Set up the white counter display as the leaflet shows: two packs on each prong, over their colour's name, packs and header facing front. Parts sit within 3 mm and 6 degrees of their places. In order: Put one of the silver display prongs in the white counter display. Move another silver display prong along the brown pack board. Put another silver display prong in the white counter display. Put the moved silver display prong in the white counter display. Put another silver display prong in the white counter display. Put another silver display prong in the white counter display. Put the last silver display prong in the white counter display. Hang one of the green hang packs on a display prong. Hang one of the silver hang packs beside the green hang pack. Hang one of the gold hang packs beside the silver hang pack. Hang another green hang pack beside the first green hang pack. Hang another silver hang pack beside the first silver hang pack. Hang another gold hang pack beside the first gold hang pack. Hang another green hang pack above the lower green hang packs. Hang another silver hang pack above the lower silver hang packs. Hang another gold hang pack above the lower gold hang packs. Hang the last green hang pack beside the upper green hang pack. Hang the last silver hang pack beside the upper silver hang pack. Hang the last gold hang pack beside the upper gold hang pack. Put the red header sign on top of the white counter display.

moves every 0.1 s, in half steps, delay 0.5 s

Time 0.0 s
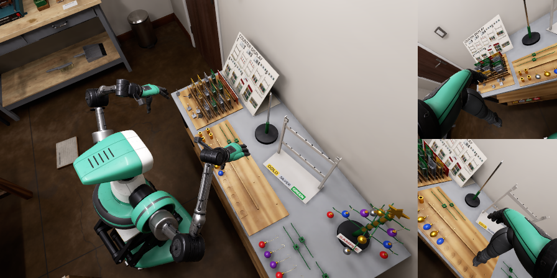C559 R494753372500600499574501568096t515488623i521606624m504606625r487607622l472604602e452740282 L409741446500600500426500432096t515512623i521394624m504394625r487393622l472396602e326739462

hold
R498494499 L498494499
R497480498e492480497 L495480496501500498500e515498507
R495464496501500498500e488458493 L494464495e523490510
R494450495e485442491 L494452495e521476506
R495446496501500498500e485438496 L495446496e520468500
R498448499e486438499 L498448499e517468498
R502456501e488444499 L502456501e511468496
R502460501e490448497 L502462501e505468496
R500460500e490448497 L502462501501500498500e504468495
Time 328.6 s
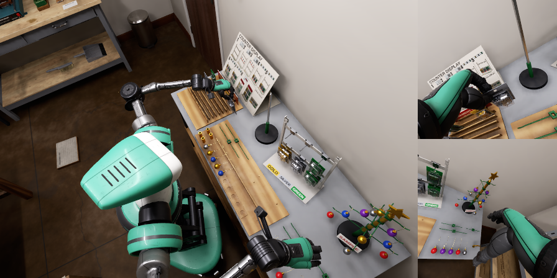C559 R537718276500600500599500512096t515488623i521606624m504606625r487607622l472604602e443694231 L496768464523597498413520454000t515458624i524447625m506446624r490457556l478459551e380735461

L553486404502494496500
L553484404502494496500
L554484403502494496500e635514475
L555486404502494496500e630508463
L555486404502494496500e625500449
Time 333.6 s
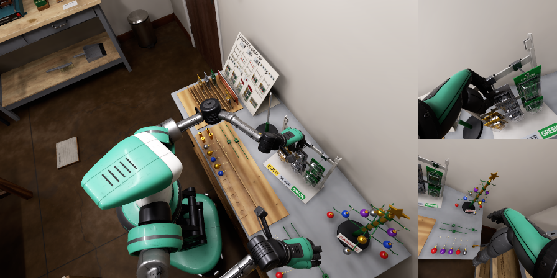C559 R537718276499600500599501512096t515488623i521606624m504606625r487607622l472604602e443695231 L565757383530595504424527441008t516469624i524446625m506446625r490457556l478458551e474739427

hold
hold
L500494500
L500486500
L499470501e503478494
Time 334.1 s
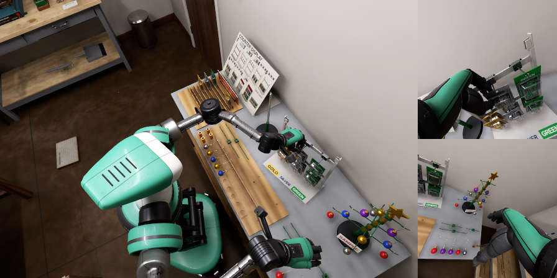C559 R537718276499600500599501512096t515488623i521606624m504606625r487607622l472604602e443695231 L565757383530595504424527441010t514471624i524446625m506446625r490457556l478458551e474740427

L496456501
L479458501501500501500
L460470504
L447482525499502501500
L438494550499502501500
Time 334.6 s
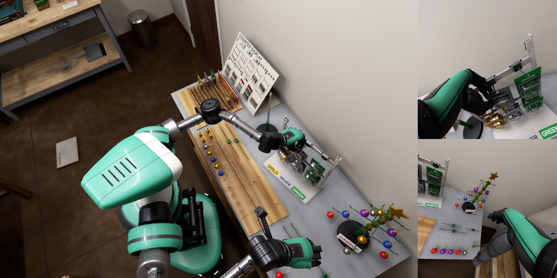C559 R537718276499600500599501512096t515488623i521606624m504606625r487607622l472604602e443695231 L565755383530595504424527441010t514471624i524446625m506446625r490457556l478458551e474738427

L430506568500502503500e445510576
L427512580500502503500e431514584
L428518584500504503500e422518581
L431522584e416516574
L432520583500502503500
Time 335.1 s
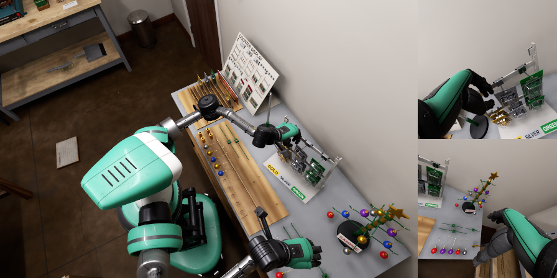C559 R537718276499600500599501512096t515488623i521606624m504606625r487607622l472604602e443694231 L556747386530595503423526442010t514471624i524446625m506446625r490457556l478458551e469736435

L431522584498504504500
L432522583
L434522584500502503500
L434524584500504503500
L435524583500504503500
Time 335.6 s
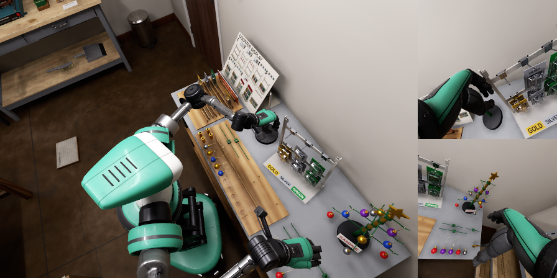C559 R537718276499600500599501512096t515488623i521606624m504606625r487607622l472604602e443695231 L538751408529596503421525444010t514471624i524446625m506446625r490457556l478458551e447740456

L435522583500504503500
L435522583
L435522583500502503500
L435524583500504503500e390482477
L436522584499504501500e401488470
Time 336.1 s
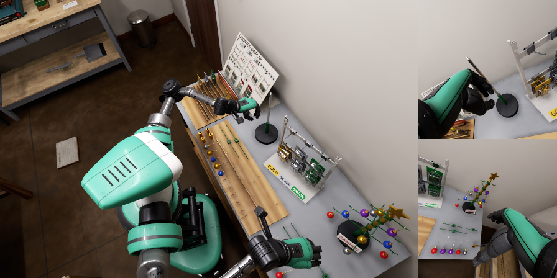C559 R537718276499600500599501512096t515488623i521606624m504606625r487607622l472604602e443695231 L519757431527596501419524446010t514471624i524446625m506446625r490457556l478458551e415740467

L436522584499504501500e411490466
L436524584e422488464
L436524584500502503500e435492465
L436524584500504503500e444498467
L436522584499504501500e456500470
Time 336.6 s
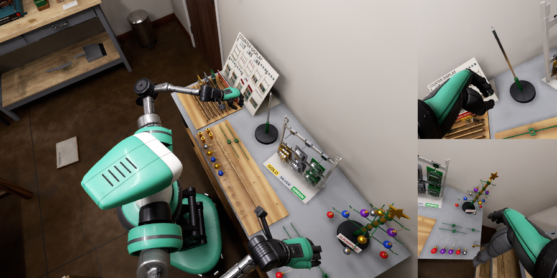C559 R537718276499600500599501512096t515488623i521606624m504606625r487607622l472604602e443695231 L502764454525597500417522449010t514471624i524446625m506446625r490457556l478458551e384735462

L436524584499504501500e465504475
L438524586e474508481
L438524586500502503500e482514487
L436524584500504503500
L438526583
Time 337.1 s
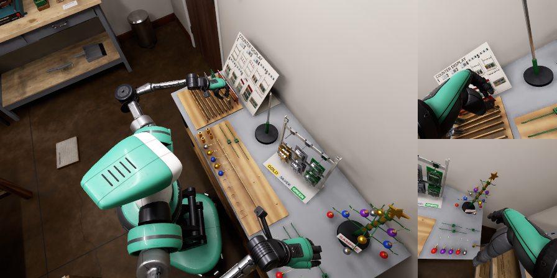C559 R537718276499600500599501512096t515488623i521606624m504606625r487607622l472604602e443695231 L484770477524597499415520452010t514471624i524446625m506446625r490457556l478458551e366734453

L438526583501504501500
L436526584
L438526583501502501500
L444528577501502501500
L448530570501502501500
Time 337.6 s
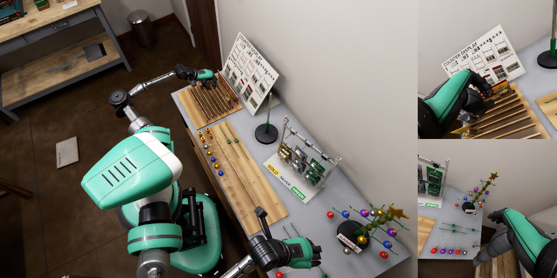C559 R537718276499600500599501512096t515488623i521606624m504606625r487607622l472604602e443695231 L467777501522597497413519454010t514471624i524446625m506446625r490457556l478458551e361738450

L459528555
L469526540500502503500
L482522525
L493516512
L497508503
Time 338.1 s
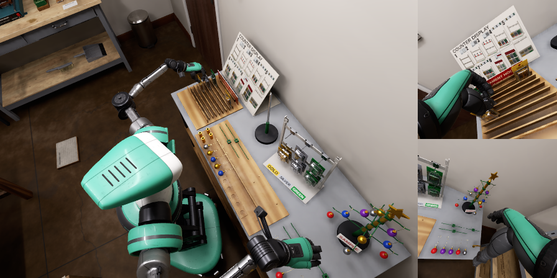C559 R537718276500600500599500512096t515488623i521606624m504606625r487607622l472604602e443695231 L451784523521598497412518457010t514471624i524446625m506446625r490457556l478458551e364744452

hold
L500500500
hold
hold
hold
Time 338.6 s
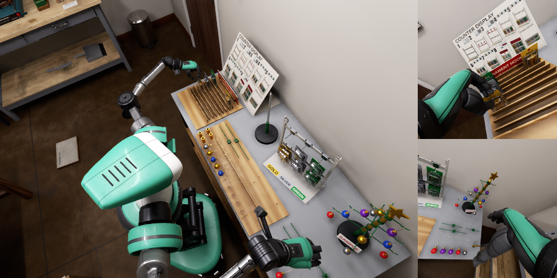C559 R537718276500600500599501512096t515488623i521606624m504606625r487607622l472604602e443695231 L445790531520598497411517458010t514471624i524446625m506446625r490457556l478458551e367746454

L507502499t501498500i500491500m501492500r500502510l501502508
L516508496
L521514496
L521518496
L516522499l500500501
L510522499
L504522499
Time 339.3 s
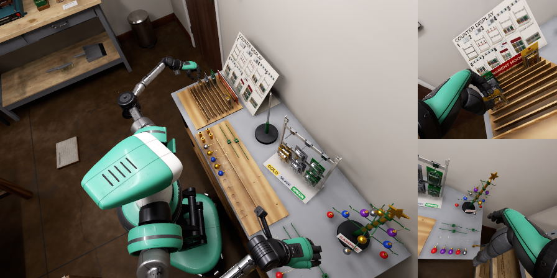C559 R537718276500600500599501512096t515488623i521606624m504606625r487607622l472604602e443695231 L446791531520598497411517458013t514470624i524442625m506442625r490459561l479460555e368746455

L501518499
L500510500
L499504501
hold
hold
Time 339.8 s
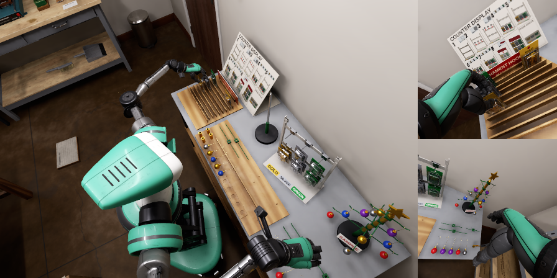C559 R537718276499600500599501512096t515488623i521606624m504606625r487607622l472604602e443695231 L450797530520598497411517458016t515469624i524438625m507438625r490459566l479461559e370747456

hold
Lt500496500i500503500m500505500
hold
Lt500496500m500505500
Lt500496500i500503500m500505500
